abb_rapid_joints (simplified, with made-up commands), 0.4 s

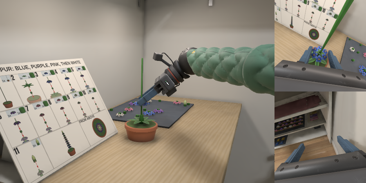R joints -35 -1 1 143 1 -50 -1, 454 -242 565, 84 0 -54, 0 -100 0, 110. L joints 93 59 -93 108 42 -75 -101, 887 399 893, 71 30 -64, 39 -92 0, 52. Torso joints 478. Base. Camera 492 1173 1082, 46 -87 -18, -88 -47 1
T_ROB_R: MoveAbsJ [-35.1,-1.0,0.6,142.6,0.8,-50.0,-1.4], v10, fine, tool0;
T_ROB_R: g_MoveTo 110.0;
T_ROB_L: MoveAbsJ [92.8,59.0,-93.1,108.1,41.9,-75.4,-101.0], v10, fine, tool0;
T_ROB_L: g_MoveTo 52.1;
Set_torso [478.4];
Set_base [0.0,0.0,0.0];

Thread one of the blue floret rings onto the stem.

T_ROB_R: MoveAbsJ [-35.1,-1.0,0.6,142.7,0.8,-50.2,-1.4], v10, fine, tool0;
T_ROB_L: MoveAbsJ [91.0,58.9,-94.5,108.1,39.7,-73.7,-99.1], v100, fine, tool0;
T_ROB_L: g_MoveTo 48.4;
Set_torso [477.2];
